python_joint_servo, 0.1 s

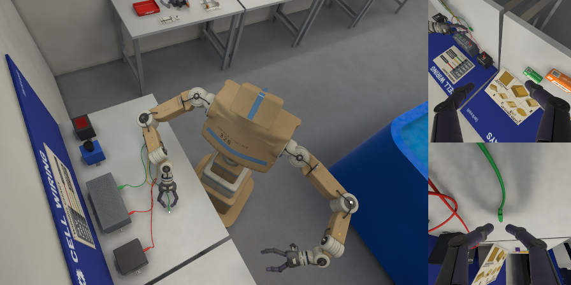R joints 56 42 -73 104 -43 -33 -4, 472 -147 846, 50 40 -77, -63 78 0, 21, tips 0 -19 146, 0 18 147. L joints 52 78 -56 83 -40 41 14, 467 401 999, 50 -74 -45, 30 64 -71, 92, tips 0 54 146, 0 -54 147. Torso joints 504. Base. Camera 772 90 2276, -47 -14 -87, -52 84 14
right.servo_j([0.980, 0.728, -1.281, 1.823, -0.749, -0.569, -0.063])
right.gripper.move(0.021)
right.move_thumb(0.000, -0.019, 0.146)
right.move_index(0.000, 0.018, 0.147)
left.servo_j([0.916, 1.367, -0.980, 1.444, -0.698, 0.724, 0.242])
left.gripper.move(0.092)
left.move_thumb(0.000, 0.054, 0.146)
left.move_index(0.000, -0.054, 0.147)
torso.move(0.504)
base.move(0.000, 0.000, 0.000)

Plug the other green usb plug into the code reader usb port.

right.servo_j([0.942, 0.694, -1.303, 1.742, -0.670, -0.543, -0.161])
right.move_index(0.000, 0.019, 0.147)
left.servo_j([0.915, 1.367, -0.980, 1.445, -0.697, 0.724, 0.242])
left.move_thumb(0.000, 0.055, 0.146)
